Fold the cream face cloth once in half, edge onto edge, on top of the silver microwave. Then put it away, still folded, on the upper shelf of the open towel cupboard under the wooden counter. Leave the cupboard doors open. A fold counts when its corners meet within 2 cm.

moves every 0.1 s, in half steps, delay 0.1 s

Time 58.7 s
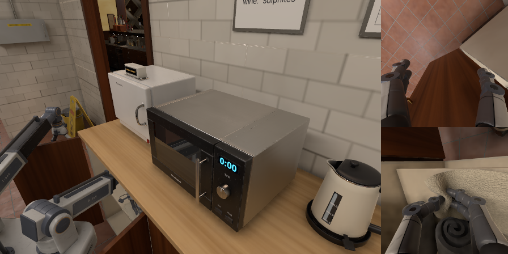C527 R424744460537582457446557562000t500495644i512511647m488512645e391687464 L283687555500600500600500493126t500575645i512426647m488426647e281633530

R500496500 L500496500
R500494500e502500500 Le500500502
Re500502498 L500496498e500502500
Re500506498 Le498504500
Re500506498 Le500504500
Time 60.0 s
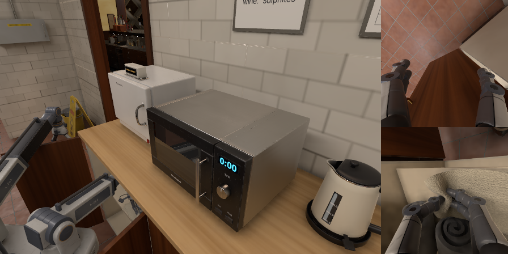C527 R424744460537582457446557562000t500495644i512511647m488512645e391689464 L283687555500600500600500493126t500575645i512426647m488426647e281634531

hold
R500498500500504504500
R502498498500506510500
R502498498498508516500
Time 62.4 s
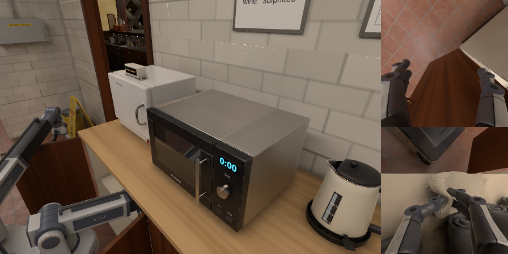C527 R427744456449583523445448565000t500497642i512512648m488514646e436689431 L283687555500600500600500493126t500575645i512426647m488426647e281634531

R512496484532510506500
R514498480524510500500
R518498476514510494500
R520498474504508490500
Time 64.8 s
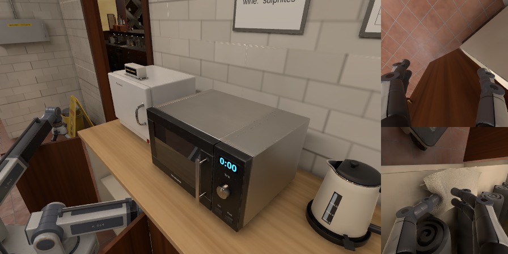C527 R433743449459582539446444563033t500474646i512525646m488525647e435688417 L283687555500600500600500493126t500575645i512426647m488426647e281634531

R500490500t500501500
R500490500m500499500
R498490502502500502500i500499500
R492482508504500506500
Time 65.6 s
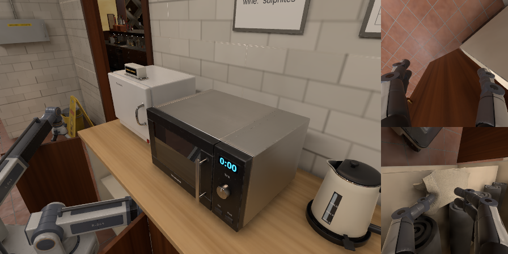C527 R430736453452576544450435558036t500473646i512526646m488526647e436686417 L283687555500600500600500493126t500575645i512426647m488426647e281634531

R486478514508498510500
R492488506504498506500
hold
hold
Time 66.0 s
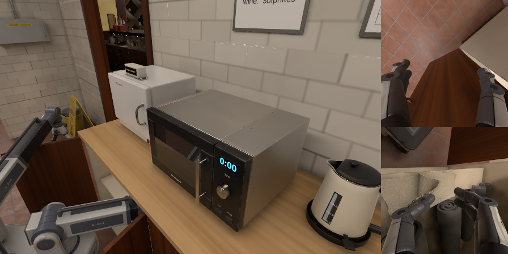C527 R428732455447570547454429554036t500473646i512526646m488526647e436686418 L283687555500600500600500493126t500575645i512426647m488426647e281634531

R500498500
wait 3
R502498494498498500500
R504500488494496500500
R506500480488492500500
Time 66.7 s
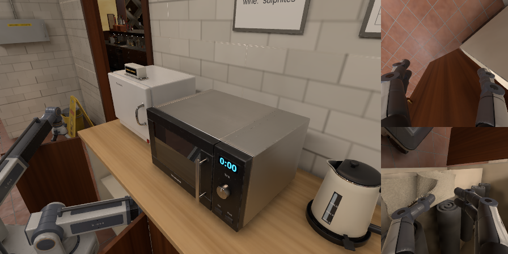C527 R428732455446571546454430554036t500473646i512526646m488526647e437686418 L283687555500600500600500493126t500575645i512426647m488426647e281634531

R506500476484490502500
R506500480486492502500
R504500486490494500500
R502500492494496500500
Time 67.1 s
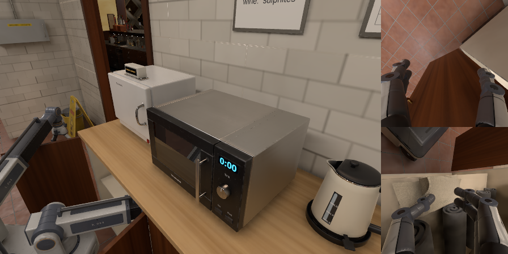C527 R429733450443574536451434558036t500473646i512526646m488526647e440685420 L283687555500600500600500493126t500575645i512426647m488426647e281634531

hold
hold
hold
hold
R494498506t500492500i500508500m500508500
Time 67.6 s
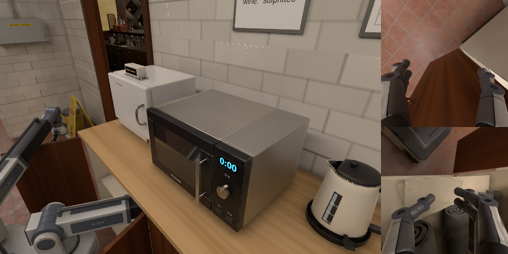C527 R429733450443575534451435558036t500473646i512526646m488526647e441685420 L283687555500600500600500493126t500575645i512426647m488426647e281634531

R488498514t500483500i500516500m500516500
R476498526500498500500t500479500i500521500m500521500
R468498536
R458498548
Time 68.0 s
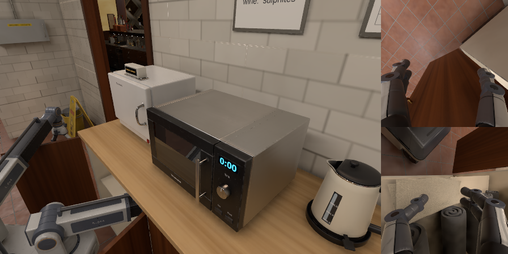C527 R425733455442575533450436558073t500454646i512544647m488544647e437685425 L283687555500600500600500493126t500575645i512426647m488426647e281634531

R454500554500500502500
R450500556
R452500558
R450498558500498500500
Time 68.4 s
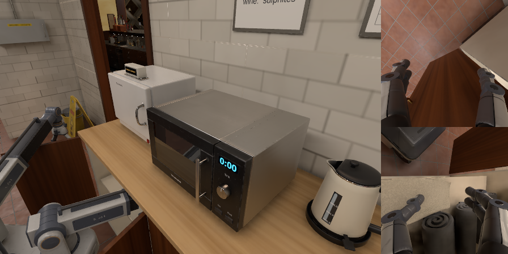C527 R415733467442574533450435558080t500451646i512548647m488548647e429685434 L283687555500600500600500493126t500575645i512426647m488426647e281634531

R452498556500498502500
R456498550
R464498542500500502500
R474498530
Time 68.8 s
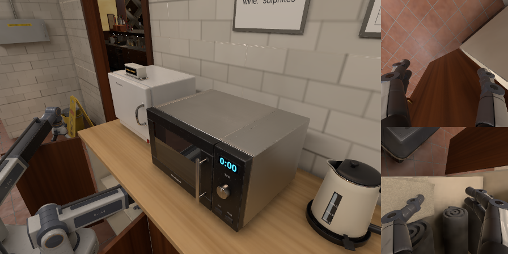C527 R406734478441574532450435558080t500451646i512548647m488548647e423685443 L283687555500600500600500493126t500575645i512426647m488426647e281634531

R482498520
hold
R498498502
hold
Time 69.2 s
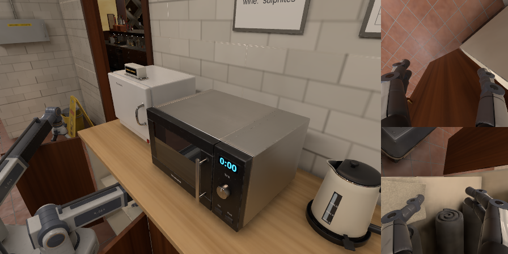C527 R404734480441574532450435558080t500451646i512548647m488548647e421685445 L283687555500600500600500493126t500575645i512426647m488426647e281634531

hold
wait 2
R494500502496498498500
R486504504492498496500
R480506508488496494500
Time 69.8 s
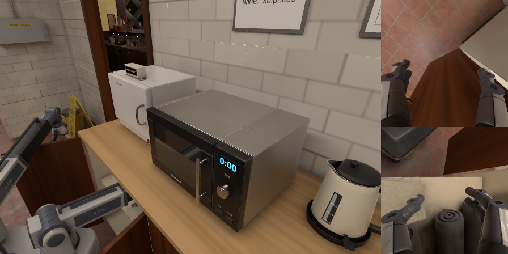C527 R403734481441576529449438559080t500451646i512548647m488548647e420685446 L283687555500600500600500493126t500575645i512426647m488426647e281634531

R474508510484496494500
R472510512482496494500
R472510512482496494500
R476510510484496492500
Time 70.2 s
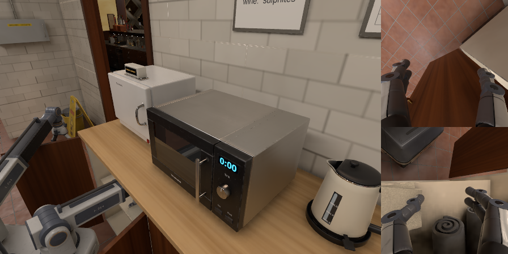C527 R397737483444581518445448565080t500451646i512548647m488548647e415685454 L283687555500600500600500493126t500575645i512426647m488426647e281634531

R482510506486498490500
R490508504490498492500
R494506502492500494500
hold
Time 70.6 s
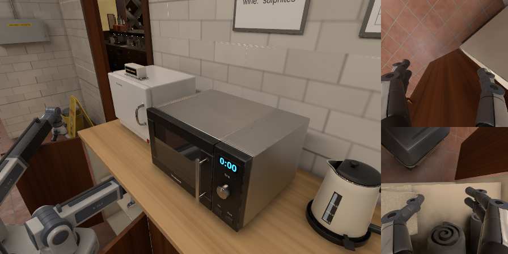C527 R395739484448585510441456568080t500451646i512548647m488548647e411685459 L283687555500600500600500493126t500575645i512426647m488426647e281634531

hold
hold
R500502498
R502506498
R502508498
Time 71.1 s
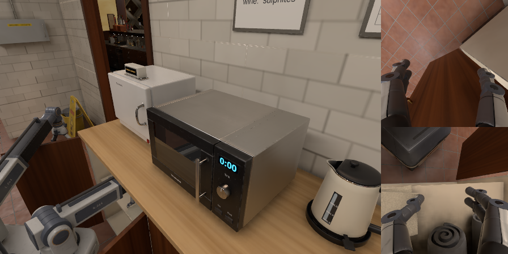C527 R395740484449585509441457569080t500451646i512548647m488548647e411685459 L283687555500600500600500493126t500575645i512426647m488426647e281634531

R500508498
R500506498
R500504500
R500502500
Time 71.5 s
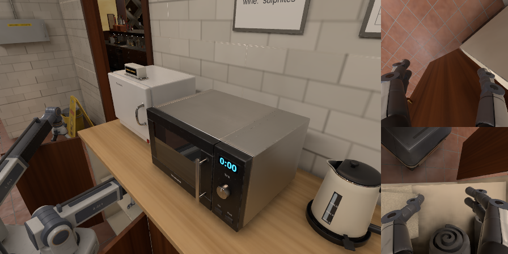C527 R395742484449585509441457569080t500451646i512548647m488548647e411687459 L283687555500600500600500493126t500575645i512426647m488426647e281634531

R500502500
R500502498
R500502498
R500502500
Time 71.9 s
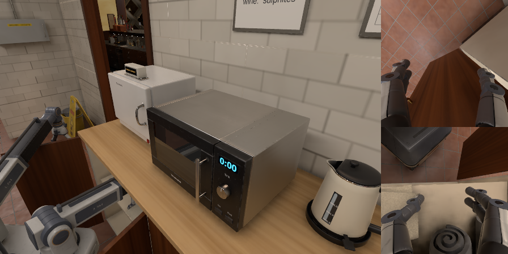C527 R395743484449585509441457569080t500451646i512548647m488548647e411687459 L283687555500600500600500493126t500575645i512426647m488426647e281634531

R500504500
R498504500
R498496500
R498496500t500498500
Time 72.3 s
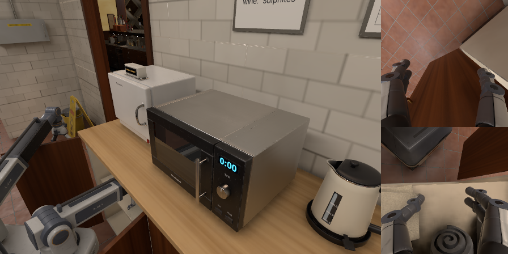C527 R395743484449586509441458569079t500452646i512548647m488548647e411687459 L283687555500600500600500493126t500575645i512426647m488426647e281634531

hold
hold
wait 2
R498498498
R498500496
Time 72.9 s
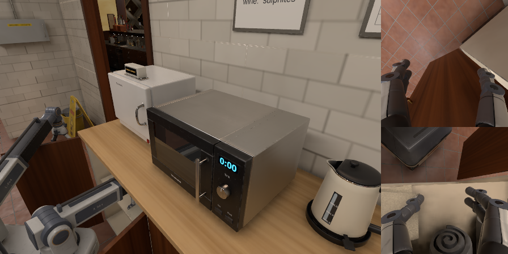C527 R395743484449585509441457569080t500451646i512548647m488548647e411687459 L283687555500600500600500493126t500575645i512426647m488426647e281634531

R496500492t500499499
R494500490
R494498490500500500500
R494498490t500498500
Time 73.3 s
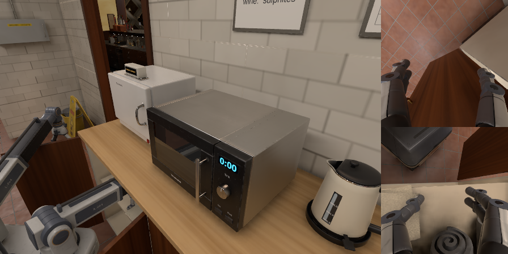C527 R394743483449585509441457569079t500451645i512548647m488548647e410688457 L283687555500600500600500493126t500575645i512426647m488426647e281634531

hold
hold
Rt500499501
hold
Rt500504501i500496500m500496500
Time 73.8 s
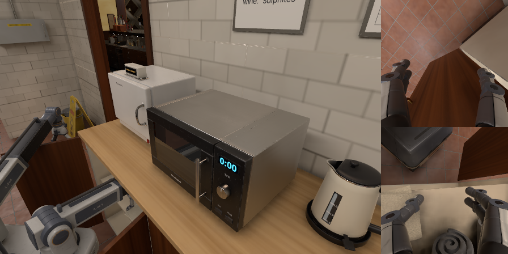C527 R394743482449586509441458569080t500451645i512548647m488548647e410687457 L283687555500600500600500493126t500575645i512426647m488426647e281634531

R500494498502500502500t500512500i500488500m500488500
R498490498502498504500t500511500i500488500
R496486500t500509500i500488500m500488500
R492484500496498500500t500510500i500488500m500488500
R484490500488500494500t500511500i500488500m500488500
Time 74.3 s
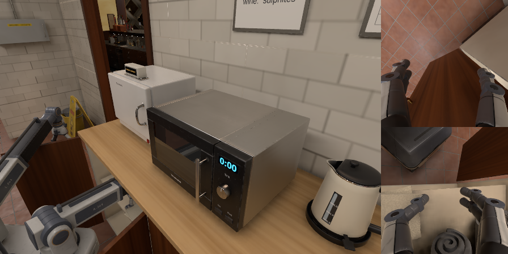C527 R393741482448585509441456568056t500462646i512535647m488535647e410686457 L283687555500600500600500493126t500575645i512426647m488426647e281634531

R476500502478500486500t500512500i500489500m500489500
R474506504472498482500t500505500i500495500m500494500
R474506504470498478500t500502500i500499500m500499500
R480506502470500476500t500508498i500494499m500494499
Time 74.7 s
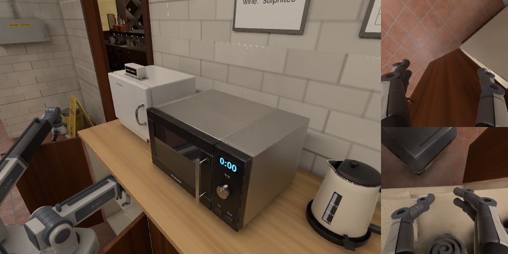C527 R389742482456590494437474573034t500473646i512524647m488524647e401684466 L283687555500600500600500493126t500575645i512426647m488426647e281634531

R484504502472500476500t500503500i500498500m500499500
R488504500472500476500t500508498i500494499m500494499
R488502500474500476500t500498500i500501500m500501500
R490502500478500482500t500498500
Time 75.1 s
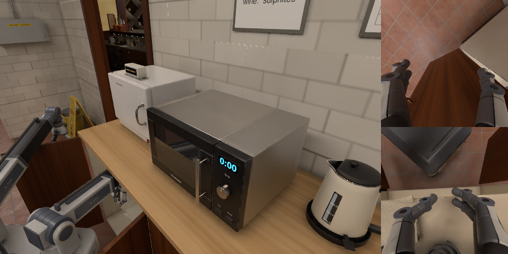C527 R386744482472593475435501576025t500479645i512521646m488521646e392684475 L283687555500600500600500493126t500575645i512426647m488426647e281634531

R494502500486500488500t500497501
R498500498492500494500
hold
hold
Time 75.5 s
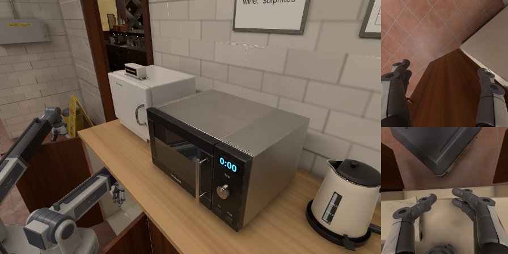C527 R385744482480592466435514575029t500476645i512523646m488522646e389685479 L283687555500600500600500493126t500575645i512426647m488426647e281634531

R500498500492542484500
R500498500484584468500
R500498498478602462500
R500498498478602462500
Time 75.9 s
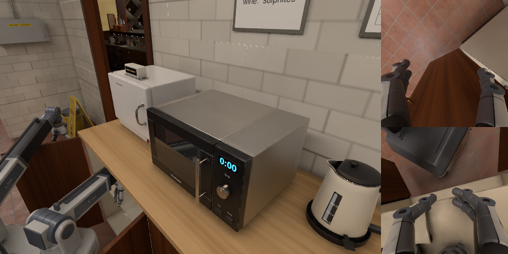C527 R385744482480592466470527592029t500476645i512523646m488522646e389685479 L283687555500600500600500493126t500575645i512426647m488426647e281634531

R500498500478604462500
R498496500478604462500
R500496498478604462500
R500498498478604460500
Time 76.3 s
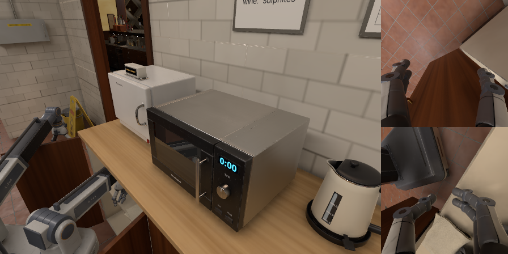C527 R385744482479592466547540578029t500476645i512523646m488523646e389685479 L283687555500600500600500493126t500575645i512426647m488426647e281634531

R500498498478604460500
R498498500480596464500
R500498500488562478500
hold
